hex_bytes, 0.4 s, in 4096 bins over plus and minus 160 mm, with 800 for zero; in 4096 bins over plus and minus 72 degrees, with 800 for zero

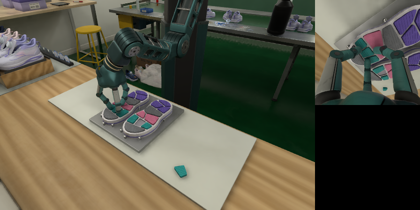R -156 416 573, 0 100 0, 99 0 -16, 34, tips 0 -25 152, 22 13 152, -22 13 152. Base. Camera 1300, -1 59 81, 100 1 0

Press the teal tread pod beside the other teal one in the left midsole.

78B7D17E4800800800C3E8008008008008008007F48047FF800800800
